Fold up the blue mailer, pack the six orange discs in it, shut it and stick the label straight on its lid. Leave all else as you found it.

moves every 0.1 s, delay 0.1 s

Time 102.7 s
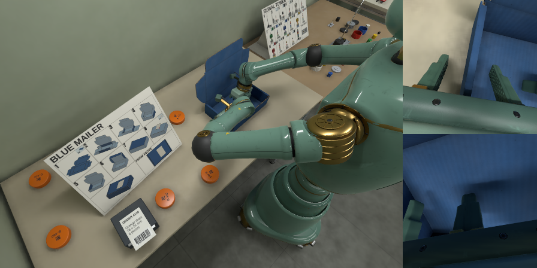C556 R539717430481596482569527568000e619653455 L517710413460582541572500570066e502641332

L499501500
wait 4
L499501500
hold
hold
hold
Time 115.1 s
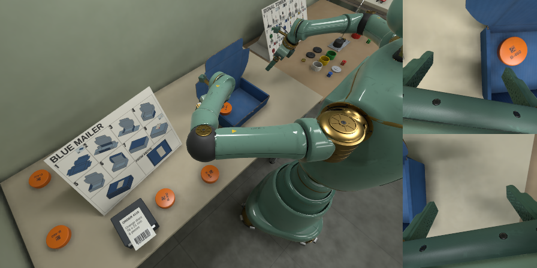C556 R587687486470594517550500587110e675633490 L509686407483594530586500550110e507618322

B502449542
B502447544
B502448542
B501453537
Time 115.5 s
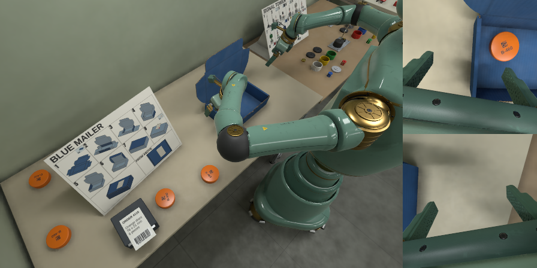C556 R586687494468594514540500591110e674633505 L517686407480594528581500559110e522618322

B501463530
B501473522
B500485512
hold
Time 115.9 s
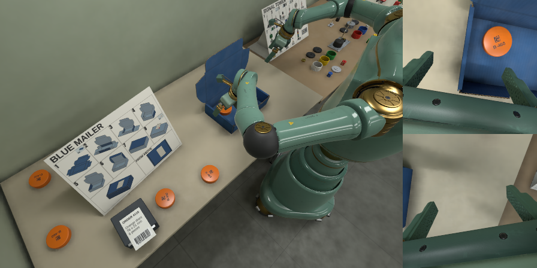C556 R585687501467594511532500595110e671633520 L524686408477594525575500566110e536618323

R500499498
hold
hold
hold
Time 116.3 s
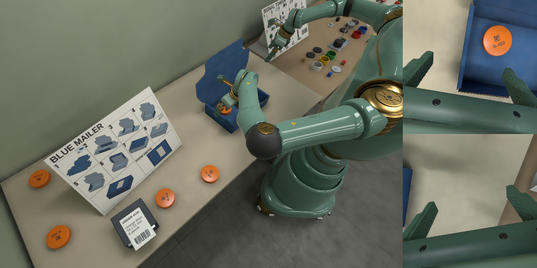C556 R585687501467594511531500595110e671633521 L524686408477594525574500567110e538618324

hold
hold
hold
hold
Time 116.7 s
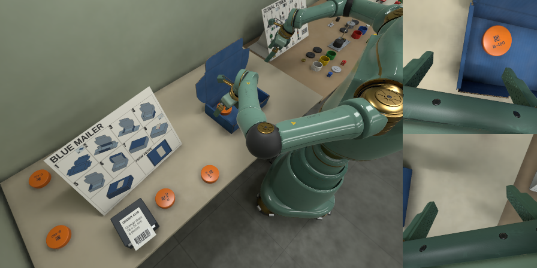C556 R585687501467594511531500595110e671633521 L524686408477594525574500567110e538618324

R486506513500504500500 L497503478500495500500
R471513527500507500500 L494507455500490500500
R465515532500508500500 L491509445500488500500
R466514533500509500500 L491509446500488500500
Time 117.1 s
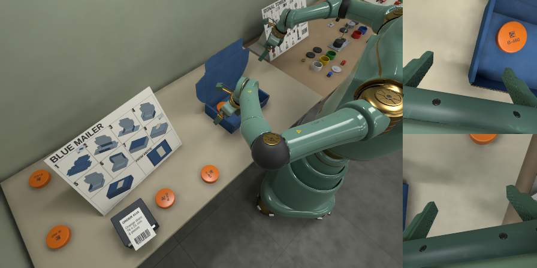C556 R577691509468594512537500593110e666634519 L523688397475594523568500574110e540619316

R467514534500509501500 L492509448500489500500
R467514533501509501500 L492510449500489500500
R466515533501509500500 L491511448499488500500
R467514531501508501500 L491511447499488500500
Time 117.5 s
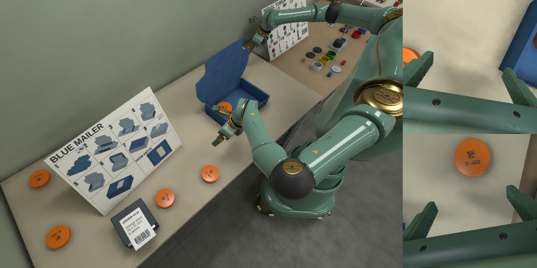C556 R563697523470594516549501587110e653638515 L519692375471594519555500584110e550619298

R479508520501505501500 L491509447500488500500
R493502507 L492508447500488500500
L493508446500488500500
L494508450500489500500
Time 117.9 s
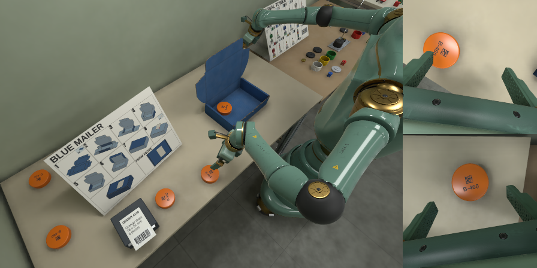C556 R555700529471594518554501584110e643639509 L515697352468594513539500592110e561618286

L496505469499493500500
L499501489
hold
hold
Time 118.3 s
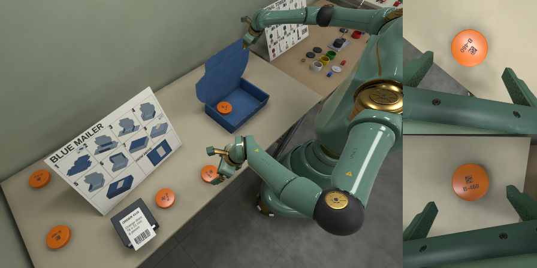C556 R555700529471594518554500584110e643639510 L514698341467594510531500595110e567616280

L500500500
hold
R496509504500500500486 L495510501500500500486
R489526510 L486527503
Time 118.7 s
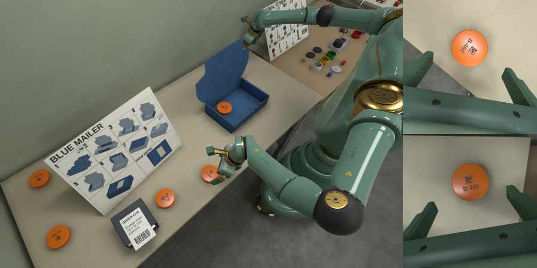C556 R555701530471594518554500584109e643639510 L514699341467594510531500595110e567616280

R485537511 L482538503
R488536508 L485538503
R494525503501501501465 L492527502500500500465
R499512501 L498512502
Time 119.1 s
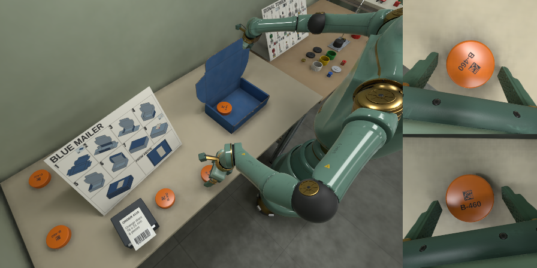C556 R550715533471594518554501584081e633643501 L507714343468594510531500595081e560620287

R500504501500500500500
R500504500
R500503500 L500503500
R500500500 L500500501
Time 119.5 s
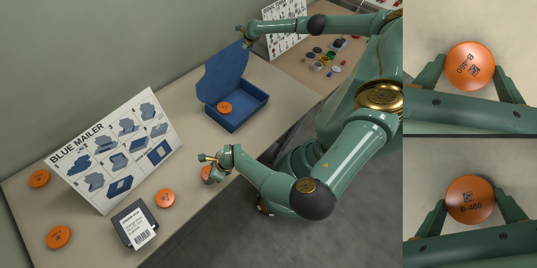C556 R550715533471594519555501584075e631644499 L507714343467594510531500595075e558621288

R501488499500500500500 L501490503500501500500
R504469497500499501500 L502475508
R510454493501498502500e527483528 L505467518500503500500
R516451487501497503500 L509472531500505500500e493494506
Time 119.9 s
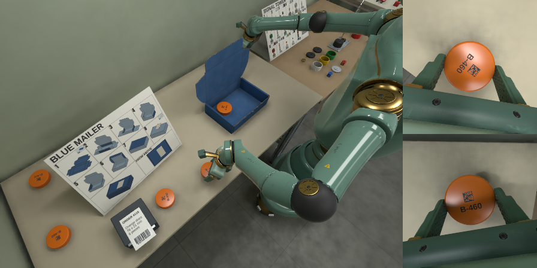C556 R551707533470593519554501584075e635643503 L507708345468594511532500595075e559620287

R520455483502497504500 L510482541500506500500e484497516
R522457480502496505500 L509488548500507500500e480500521
R524459478502495505500 L511491551500508500500
R523458478502495505500 L512491553501508500500
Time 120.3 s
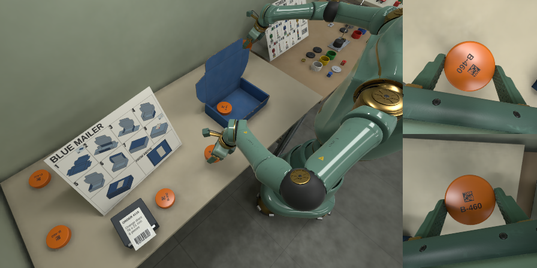C556 R559689525463590520550501587075e650636514 L511701363469594514541500591075e554619293

R523458477502496504500 L512492552501508500500
R523458477502496504500 L514492552501508500500
R523458478502495505500 L515492552500508500500
R524458479502495505500 L514492552500508500500
